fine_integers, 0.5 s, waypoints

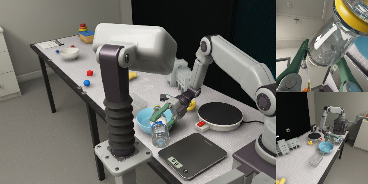R 409 91 863, -9 93 -35, -10 -36 -93, 61. Camera -232 578 1442, 75 -47 -47, -55 -83 -5
40896,9085,86253,-19295,438,1528,6069

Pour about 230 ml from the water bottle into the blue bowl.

40914,8994,86169,-19410,359,1385,5527
